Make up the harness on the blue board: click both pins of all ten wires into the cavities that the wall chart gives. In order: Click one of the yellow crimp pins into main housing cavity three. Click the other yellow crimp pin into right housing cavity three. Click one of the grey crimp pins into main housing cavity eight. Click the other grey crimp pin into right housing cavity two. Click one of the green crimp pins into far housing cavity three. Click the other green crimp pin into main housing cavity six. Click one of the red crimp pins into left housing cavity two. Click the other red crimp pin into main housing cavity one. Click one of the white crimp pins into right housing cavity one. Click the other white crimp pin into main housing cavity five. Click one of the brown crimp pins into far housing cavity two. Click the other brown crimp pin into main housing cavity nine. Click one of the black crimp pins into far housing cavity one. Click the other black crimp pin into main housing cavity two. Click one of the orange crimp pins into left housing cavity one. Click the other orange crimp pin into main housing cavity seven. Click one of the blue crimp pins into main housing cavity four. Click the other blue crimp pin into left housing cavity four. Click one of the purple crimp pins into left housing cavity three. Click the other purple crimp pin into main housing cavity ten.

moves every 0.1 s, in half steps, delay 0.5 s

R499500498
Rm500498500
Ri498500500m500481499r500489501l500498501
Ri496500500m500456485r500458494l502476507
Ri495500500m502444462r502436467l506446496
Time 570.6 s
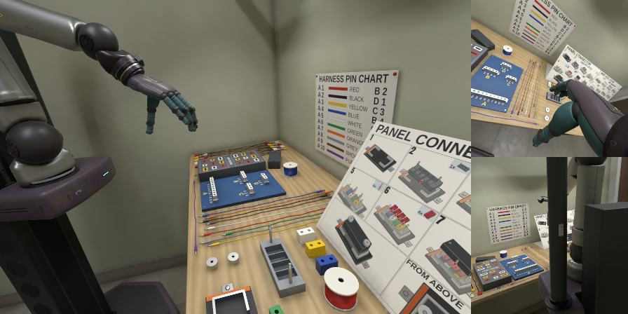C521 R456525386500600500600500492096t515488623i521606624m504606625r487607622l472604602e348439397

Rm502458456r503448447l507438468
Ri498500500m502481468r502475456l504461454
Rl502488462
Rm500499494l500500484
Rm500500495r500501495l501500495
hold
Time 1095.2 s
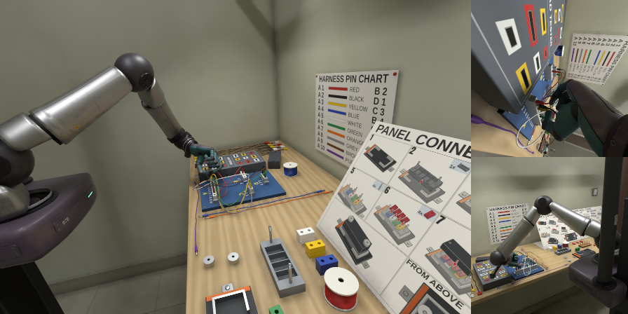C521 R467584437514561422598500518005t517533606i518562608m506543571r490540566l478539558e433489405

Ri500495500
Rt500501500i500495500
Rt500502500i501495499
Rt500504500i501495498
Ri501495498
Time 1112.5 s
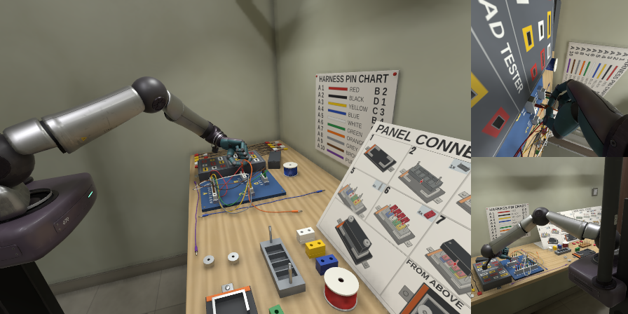C521 R497582445515557419598500518000t518540605i520556608m506545562r490543556l478542551e438505407

R499506498
R499516498
R497520499
R497518499
R498510501
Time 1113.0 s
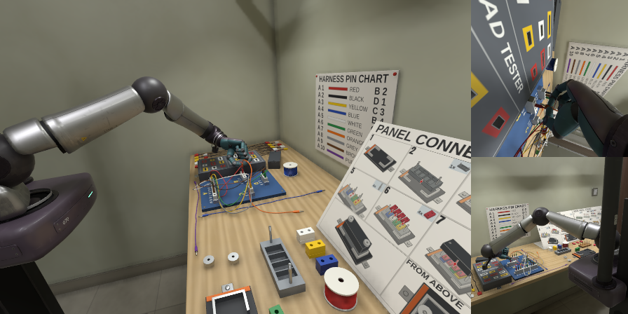C521 R497583445515557419598500518000t518540605i520556608m506545562r490543556l478542551e438505407

R496506502
R495502503
R493502503
Rt501508495i500492495m500500501
Rt502510494i501490494
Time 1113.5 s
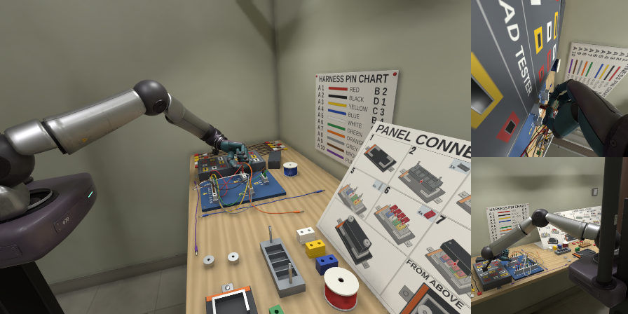C521 R497586445515557419598500518000t518540605i520556608m506545562r490543556l478542551e438507408

Rt502511493i501489493
Rt503513492i502487491
Rt503514491i501485489
Rt503516490i501483488
hold
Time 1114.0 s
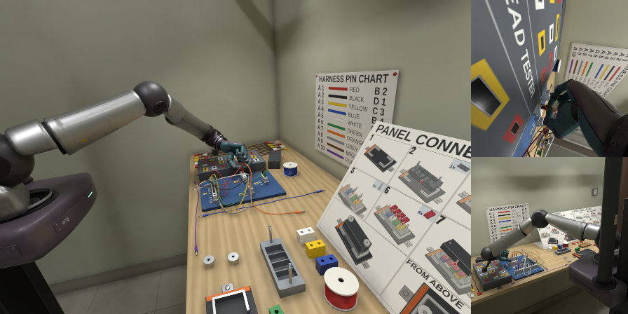C521 R496586446515557419598500518000t517540605i519556608m506545562r490543556l478542551e438508409

Ri504484489
hold
hold
R495498504
R495498509
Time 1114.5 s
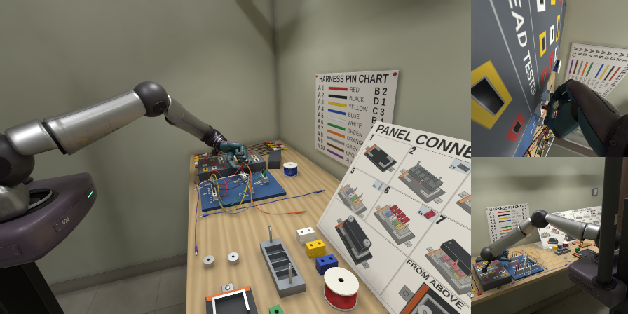C521 R496586446515557419598500518000t517540605i518556608m506545563r490543556l478542551e438508409

R494498512
R493498512
R492500511
hold
R493502503
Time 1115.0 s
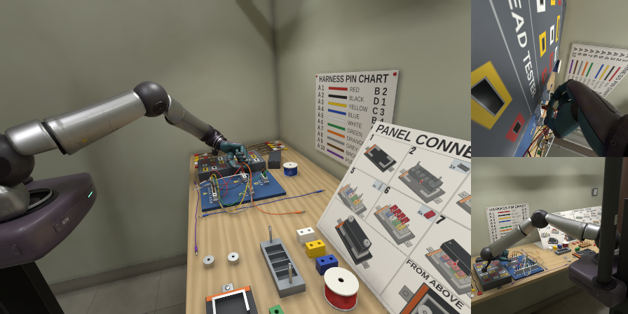C521 R496586446515557419598500518000t517541605i518556608m506545563r490543556l478542551e438508409

R493504499
R495504498
R498504496
R498502496
R497504499
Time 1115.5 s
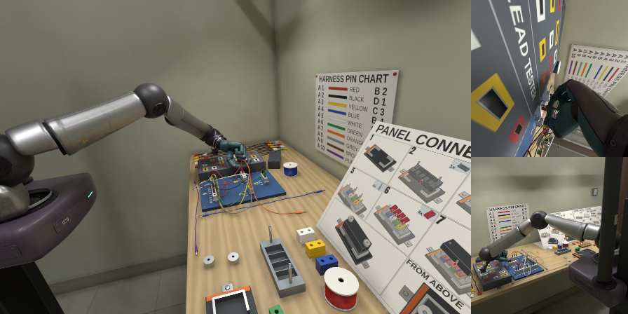C521 R496586448515557419598499518000t516541605i518557609m506545563r490543556l478542551e437509410

R495504503
hold
R494504501
hold
R495504498
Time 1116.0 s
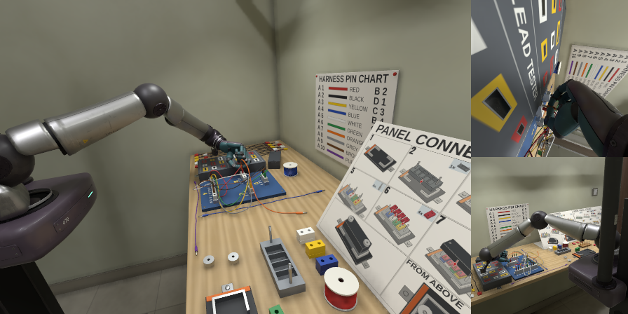C521 R496587448515557419598499518000t517541605i518557609m506545563r490543556l478542551e437509410

hold
Rt505515489i504483487
R496504500
hold
hold
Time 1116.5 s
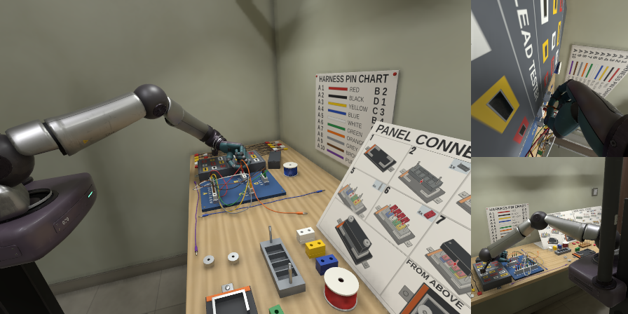C521 R496587448515557419598499518000t517541605i518557609m506545563r490543556l478542551e437509411

hold
R495502498
R495500498
R496500495
hold
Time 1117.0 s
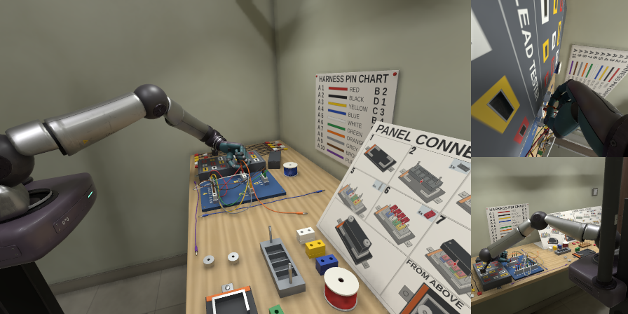C521 R496587448515557419598499518000t517541605i518557609m506545563r490543556l478542551e437510411

R496502497
R495502498
R494504501
hold
hold
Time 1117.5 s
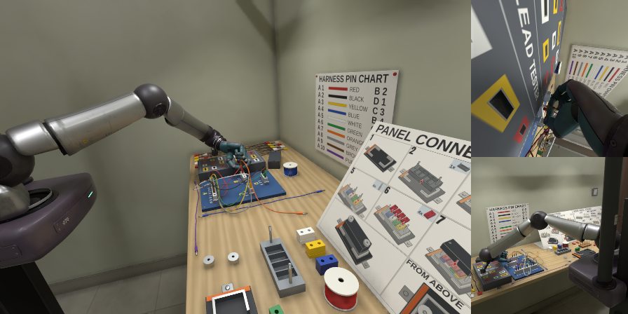C521 R496587448515557419598499518000t517541605i518557609m506545563r490543556l478542551e437509411

R495506498
hold
R496506497
R495506498
hold
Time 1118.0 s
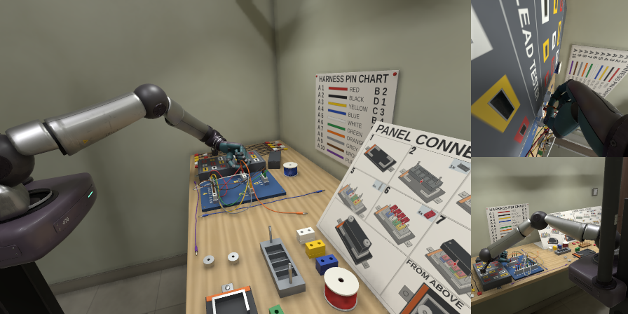C521 R496587448515557419598499518000t517541605i518557609m506545563r490543556l478542551e436509411

Rt504515491
hold
hold
R493504499
R492502497
R490502498
